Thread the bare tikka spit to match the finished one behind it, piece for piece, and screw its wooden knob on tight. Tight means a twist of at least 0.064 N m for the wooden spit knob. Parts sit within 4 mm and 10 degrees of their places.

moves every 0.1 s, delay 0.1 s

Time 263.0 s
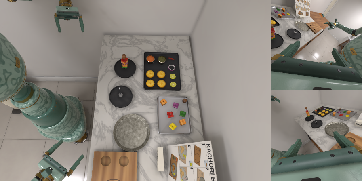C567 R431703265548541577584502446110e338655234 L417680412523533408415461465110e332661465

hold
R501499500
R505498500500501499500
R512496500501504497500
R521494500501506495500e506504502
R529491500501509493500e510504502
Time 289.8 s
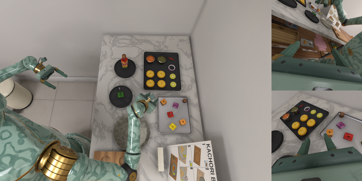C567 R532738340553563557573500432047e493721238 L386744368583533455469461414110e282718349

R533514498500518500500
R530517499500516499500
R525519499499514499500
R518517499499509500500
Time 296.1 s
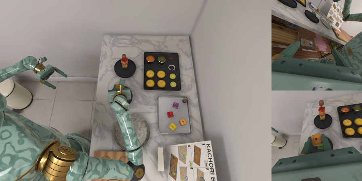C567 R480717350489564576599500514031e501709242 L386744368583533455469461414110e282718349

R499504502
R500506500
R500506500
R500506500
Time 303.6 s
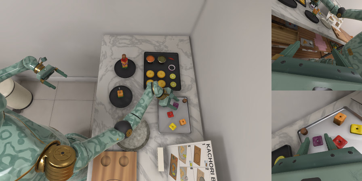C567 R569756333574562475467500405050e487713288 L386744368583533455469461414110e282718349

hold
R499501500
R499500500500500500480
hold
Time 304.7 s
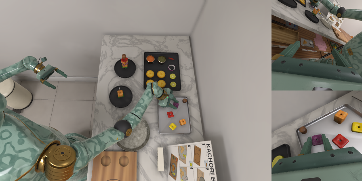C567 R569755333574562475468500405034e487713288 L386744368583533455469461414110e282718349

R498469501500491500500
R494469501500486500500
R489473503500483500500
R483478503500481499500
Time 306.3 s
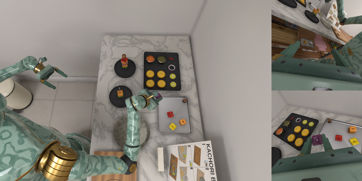C567 R534726339562562548561500421034e494720245 L386744368583533455469461414110e282718349

R470490503500480500500
R470490503500480500500
R470490503500480501500
R469491502500480501500e505490486
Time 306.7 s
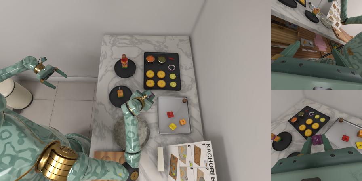C567 R523722340548562562579500439034e495717240 L386744368583533455469461414110e282718349

R468493502500481500500
R468493502500481500500
R468494501500480501500
R468495501500480501500e503492490
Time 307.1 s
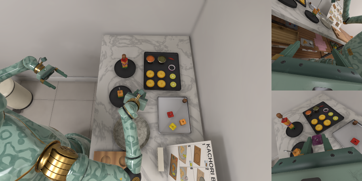C567 R508719341527562573594500466034e498712233 L386744368583533455469461414110e282718349

R468496501500480500500e501495494
R467496501500480500500e501496496
R467497500500481501500
R467499500500482501500
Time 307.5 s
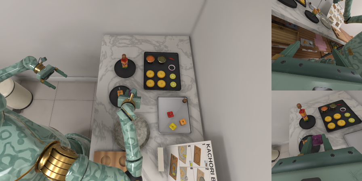C567 R496717341507562578600500491034e498710232 L386744368583533455469461414110e282717349

R468500500500483500500
R474500500500489500500
R482500499500495501500
R490500499
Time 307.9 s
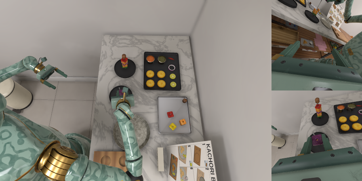C567 R483717341490563577599500513034e499709232 L386744368583533455469461414110e282718349

hold
hold
hold
hold
R500500505
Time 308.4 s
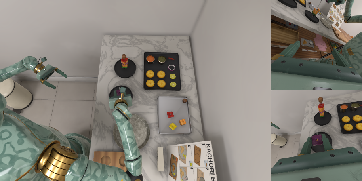C567 R481717341488563577599501515034e499709232 L386744368583533455469461414110e282718349

R499500510
R498500513
R497500514
R498501513e497510517
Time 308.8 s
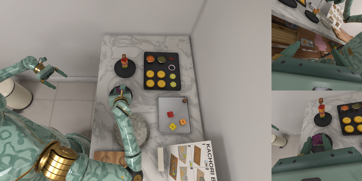C567 R480718345488563577599501514034e499711236 L386744368583533455469461414110e282717349

R498501512
R498502510
R499502507
R499504503
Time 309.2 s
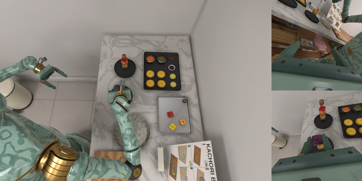C567 R480719351488563577599501515034e498714244 L386744368583533455469461414110e282718349

R500505500
R500506499
R500506500
R500506500
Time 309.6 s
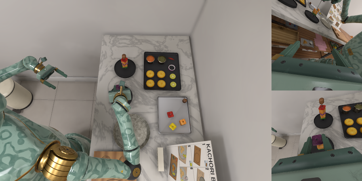C567 R480721351488563577599501514034e497715243 L386744368583533455469461414110e282718349

R500506500
hold
hold
hold
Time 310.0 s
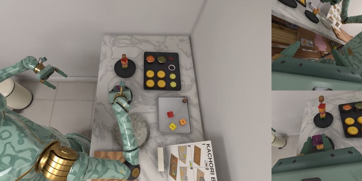C567 R480723351488563577599501514034e496716243 L386744368583533455469461414110e282718349

R500506499
R500513499
R500520500
R499524500e489514495
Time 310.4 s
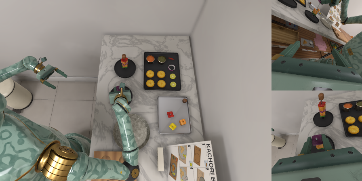C567 R480727351488563577599501515034e496718242 L386744368583533455469461414110e282718349

R500524500e488514494
R500522500e489512495
R500517499
R500512500
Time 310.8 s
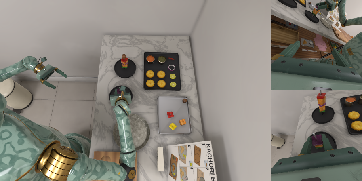C567 R480737351488563577599501515034e490723239 L386744368583533455469461414110e282718349

R500505500
R499502500500500500515
hold
hold
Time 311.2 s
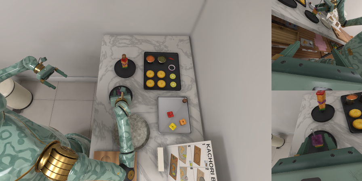C567 R479739351488563577599501515049e490724239 L386744368583533455469461414110e282718349

R500499499
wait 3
R501497493
R503494484
R506491473
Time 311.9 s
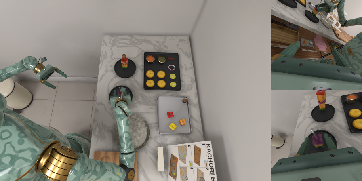C567 R480739350488563577599501514049e490723238 L386744368583533455469461414110e282718349

R511489466500501500500e506479463
R520491464500505500500e502478460
R529494465500509500503e496482461
R535497469500514500500e490490467
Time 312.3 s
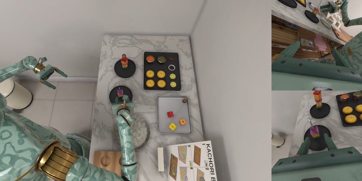C567 R485735337491562578599501511049e492715223 L386744368583533455469461414110e282718349

R538499473500517500495e485499474
R539500475500519500500e483505480
R539500475500519499500e483507484
R540501477499519499500e485508489
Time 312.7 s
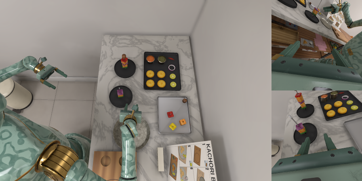C567 R502734324511562578599501486047e485714210 L386744368583533455469461414110e282718349

R542501479499520500500e488508494
R544500481500520500500e492508499
R544500483500520500500e496507502
R545500486500520500500e500507507
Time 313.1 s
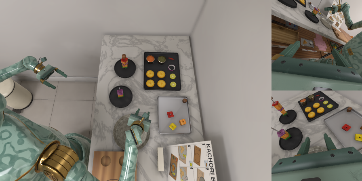C567 R517734316529562573593500463047e482716208 L386744368583533455469461414110e282718349

R545500489500519500500e503506512
R545500492500519500500e507505516
R545500495500520499500e510505520
R546500497499520499500e512504524
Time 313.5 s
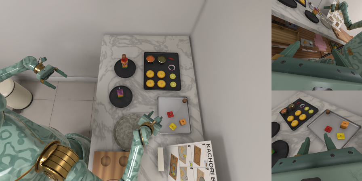C567 R536734311547563562580501439047e483718212 L386744368583533455469461413110e282718349

R546500498499519500500e512504527
R545503498500519500500
R543508497500520500500
R541513497500520499500
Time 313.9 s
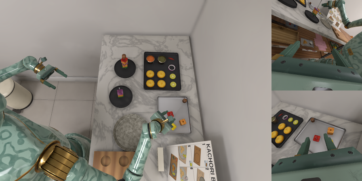C567 R557735310564563545557500418047e489720226 L386744368583533455469461414110e282718349

R539518495500519499500
R533522494500517500500
R527524494500515500500e498510525
R518521495500509499500e497508518
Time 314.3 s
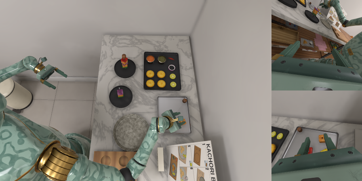C567 R571742308572563529537500407047e491722234 L386744368583533455469461414110e282718349

R510516497500504500500e498504508
R505508498
hold
hold
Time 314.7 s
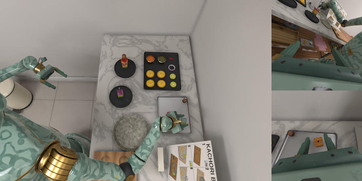C567 R577748307574563522529500404047e490723239 L386744368583533455469461414110e282718349

hold
hold
R500504499500501500500
R500509499
R500512499
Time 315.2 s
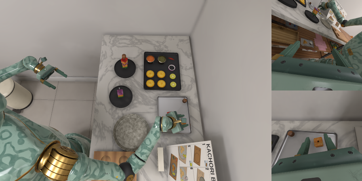C567 R577749307575563522528500404047e490724239 L386744368583533455469461414110e282718349

R500513500
R500511500
R500508499
R499504499
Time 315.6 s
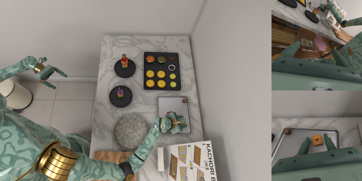C567 R577754307575563522528500404047e489725240 L386744368583533455469461414110e282718349

hold
hold
R500499500500500500480
hold
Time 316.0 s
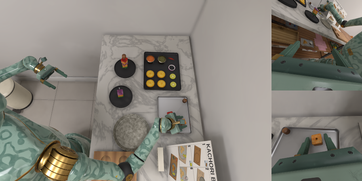C567 R577756307575563522528500404047e489725239 L386744368583533455469461414110e282718349

hold
hold
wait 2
R500492500
R499483500
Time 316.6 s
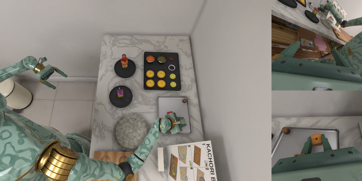C567 R577755307575563522528500404031e489725239 L386744368583533455469461414110e282718349

R498471501501496500500
R494463502501492500500e507489488
R484463506500487500500e505489483
R472468511500483500500
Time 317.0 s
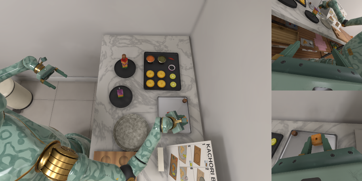C567 R575743307573562528535500406031e491722237 L386744368583533455469461414110e282718349

R464476515500481500500
R459482516500481500500
R457485516500481500500e498494482
R456485516500480500500e499494485
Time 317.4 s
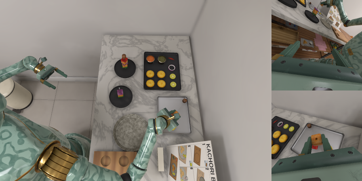C567 R559733314564562546559500419031e492718228 L386744368583533455469461414110e282718349

R455485516500480500500e500492487
R455484516500481500500e502491489
R455484516500481501500e503490491
R456485515500480501500e504489493
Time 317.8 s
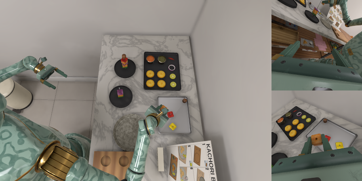C567 R541727320549562561578499438031e492715222 L386744368583533455469461414110e282718349

R455485515500480500500e505488494
R455486515500480500500e506489497
R454486515500480501500e507490500
R454487515500481501500
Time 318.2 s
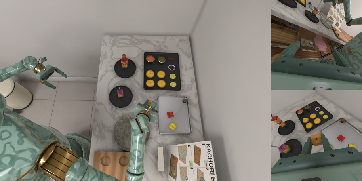C567 R520720328527563573594500466031e495709220 L386744368583533455469461414110e282718349

R453489514500481500500
R453491514500480500500
R452493514501480501500e508493509
R453495514501481501500e507497512
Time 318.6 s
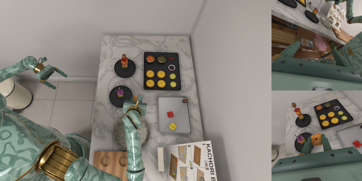C567 R500716334506563578600500492031e498704222 L386744368583533455469461414110e282718349

R455497513500482500500e507498515
R459498511500485500500
R469499509501490501500
R480500506
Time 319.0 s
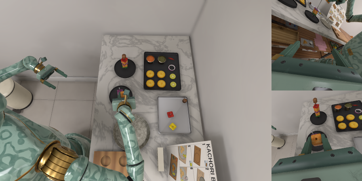C567 R485716338491563577599499512031e501704227 L386744368583533455469461414110e282718349

R490500503
R496500501500500500500
hold
hold
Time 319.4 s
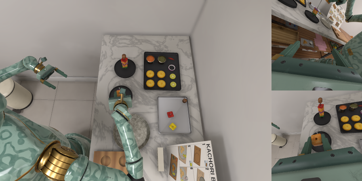C567 R481716339489562577599500514031e501705230 L386744368583533455469461414110e282718349

hold
R500500505
R499500511
R497500515
R497500515
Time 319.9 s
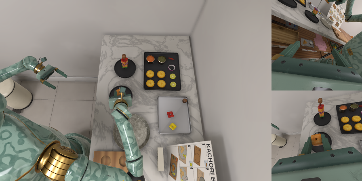C567 R481716341489562577599500514031e501706232 L386744368583533455469461414110e282718349

R497500515
R497500515
R498500513
R499501510
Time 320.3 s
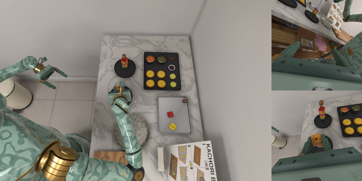C567 R480717349489562577599500514031e500710242 L386744368583533455469461414110e282718349

R499503506
R499505502
R500507500
R500507500
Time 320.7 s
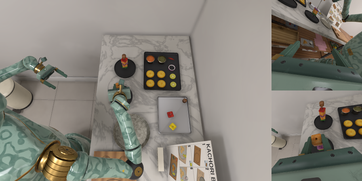C567 R479718351489562577599500514031e500712244 L386744368583533455469461414110e282718349

R500507500
R500506499e496506499
R500504499
hold
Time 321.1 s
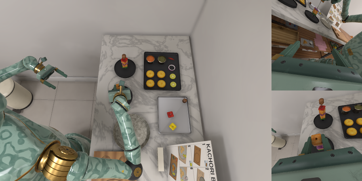C567 R479721351489562577599500514031e498714243 L386744368583533455469461414110e282718349

hold
hold
R500504500
R500510500
R500517500
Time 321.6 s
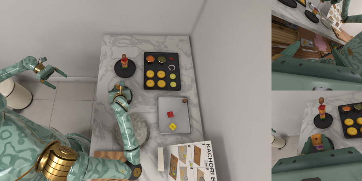C567 R480722351489562577599500514031e498715243 L386744368583533455469461414110e282718349

R499520499
R499521499
R500519500
R500514500
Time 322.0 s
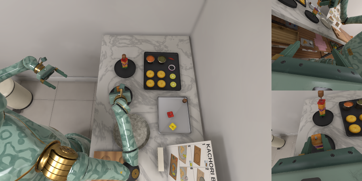C567 R479731351489562577599500514031e495719240 L386744368583533455469461414110e282718349

R500509499
R500505499
R500502500500500500516e497503500
Re497503501
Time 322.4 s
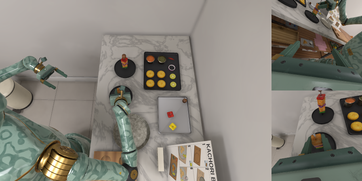C567 R480735351489562577599500514037e493720239 L386744368583533455469461414110e282718349

hold
R500499499
hold
hold
hold
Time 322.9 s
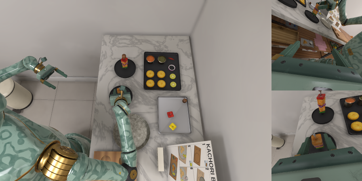C567 R480735351489562577599500514047e493720239 L386744368583533455469461414110e282718349

R501496493
R503492484
R508490473500503500500
R514489467500507500500e504480464
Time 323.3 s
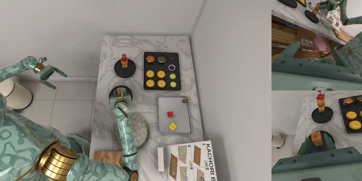C567 R481733347490562578599500513047e494718236 L386744368583533455469461414110e282718349

R522492468500512500500e499484465
R527496472500517500504e494491470
R532499475499520500500e491498476
R534500476499520500500e488503480
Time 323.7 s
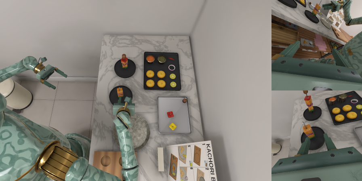C567 R490730334505562578600500494051e494711222 L386744368583533455469461414110e282718349

R535500477500520500500e487506484
R536501478500520500500e487508488
R538501481499520500500e490508494
R539501484499521500500e493508500
